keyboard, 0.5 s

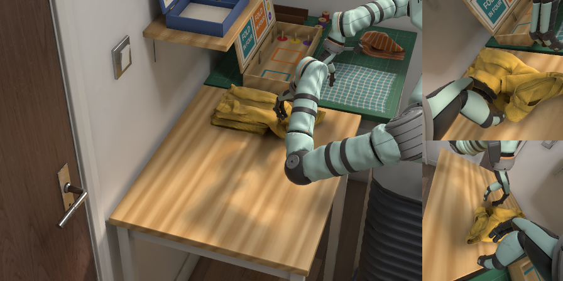R 337 1160 1775, 18 98 -7, -92 14 -36, 40, tips 13 13 105, 18 66 105, 3 66 105. L 224 1188 1653, 16 98 -6, 81 -17 -57, 27, tips 13 -21 103, 18 -60 104, 3 -62 105. Base. Camera 1268, -1 61 79, 100 1 0

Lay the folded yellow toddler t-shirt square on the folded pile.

R> d7 f12 s3 k1 q3 l1 L> a3 f30 w3 k1 q4 l1 z7 thumb 0 2 0 index 0 -1 1 middle 0 0 1
